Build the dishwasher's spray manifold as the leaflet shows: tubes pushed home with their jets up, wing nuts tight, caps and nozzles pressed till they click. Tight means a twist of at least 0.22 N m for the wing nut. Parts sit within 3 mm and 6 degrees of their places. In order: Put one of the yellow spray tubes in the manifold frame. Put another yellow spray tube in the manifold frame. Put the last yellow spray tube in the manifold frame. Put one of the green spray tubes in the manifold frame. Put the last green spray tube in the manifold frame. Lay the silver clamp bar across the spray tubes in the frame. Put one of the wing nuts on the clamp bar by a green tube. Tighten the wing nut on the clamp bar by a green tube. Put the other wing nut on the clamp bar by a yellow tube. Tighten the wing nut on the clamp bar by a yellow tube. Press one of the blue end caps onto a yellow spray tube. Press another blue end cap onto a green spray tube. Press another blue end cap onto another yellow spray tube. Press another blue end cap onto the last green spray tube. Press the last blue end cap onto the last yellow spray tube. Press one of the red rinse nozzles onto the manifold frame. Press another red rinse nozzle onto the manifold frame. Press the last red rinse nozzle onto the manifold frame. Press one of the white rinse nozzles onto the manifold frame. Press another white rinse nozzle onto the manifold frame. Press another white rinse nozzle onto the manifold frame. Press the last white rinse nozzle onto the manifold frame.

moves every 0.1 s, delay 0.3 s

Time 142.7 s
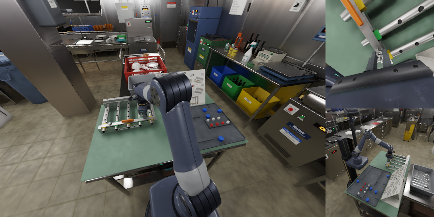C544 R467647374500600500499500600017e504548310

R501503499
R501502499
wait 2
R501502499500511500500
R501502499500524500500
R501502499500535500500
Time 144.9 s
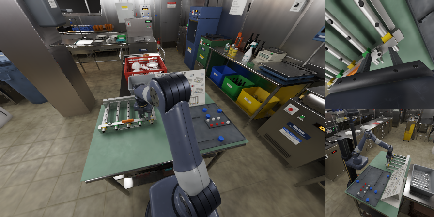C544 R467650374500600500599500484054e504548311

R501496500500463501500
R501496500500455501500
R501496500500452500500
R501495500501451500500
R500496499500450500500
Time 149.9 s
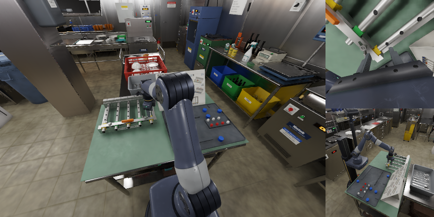C544 R475647381500600500517500599053e507549313

R476500519
R491499525
R509500524
R524500518
R532500505
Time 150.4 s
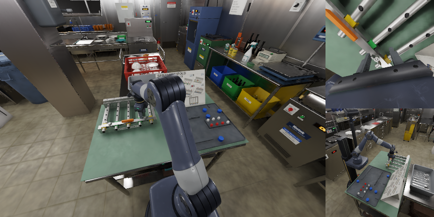C544 R462647380501600500516500599054e501552315

R534499492
R524499480
R508499474
R493499478
R486499485
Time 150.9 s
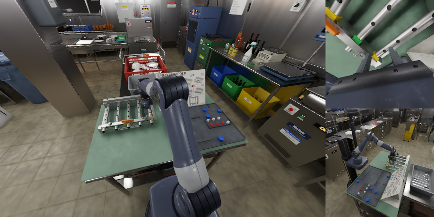C544 R472647386500600500517500599054e506552317

R489499492
hold
hold
hold
R499500492
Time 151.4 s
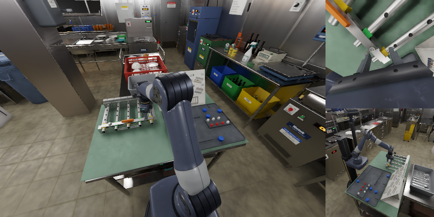C544 R471647378500600500516500599054e506548312

R498501486
R496502489
R493503497
R493503501
R495502501500496500500
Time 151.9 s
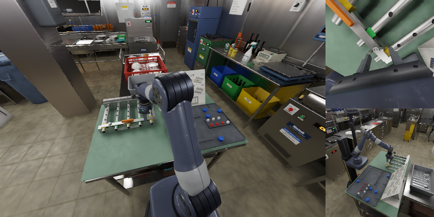C544 R470648375500600500516500599054e506547310

R498500500500479500500
R500500499500460500500
R501500499500451501500
R501500499500450501500
R501499500500449500500
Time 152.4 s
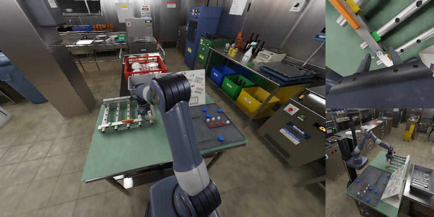C544 R467649374500600500510500600054e504548311

R501499499501453500500
R501499499501470500500
hold
hold
R501499499500500500460
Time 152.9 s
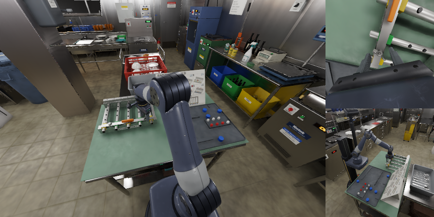C544 R467649374500600500427500569054e504548311

R501499499500500500460
R501500500500500500460
R501500500500500500460
R501499499500500500465
R501499499
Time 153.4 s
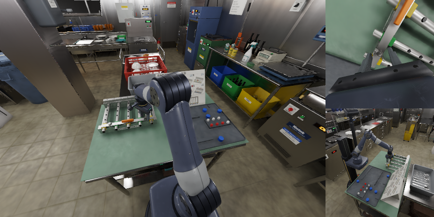C544 R467649374500600500416500555043e504548310

hold
hold
R501499499500504500500
R501499500500520500500
R501499500500537501500
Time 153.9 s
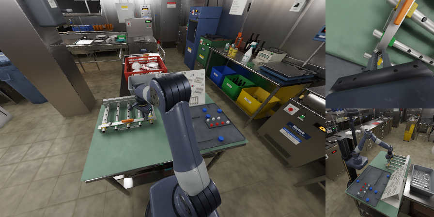C544 R467649374500600500416500555016e504548311

R501499500500549501500
R501499500500554500500
R501499500500555500500
R501499500500554500500
R501499500500546500500
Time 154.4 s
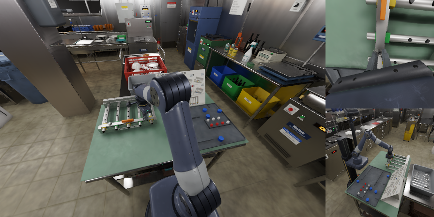C544 R467649374500600500443500582016e504548311

R501499500500537500500
R501499500500528500500
R501499500500522500500
R501499500500519500500
R501499500500519500500
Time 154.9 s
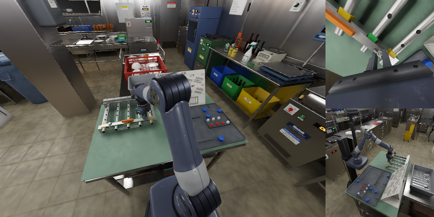C544 R467649374500600500538500593016e504548311

R501499500501519500500
R501499500501519500500
R501499500500519500500
R501499500500519500500
R501499500500519500500
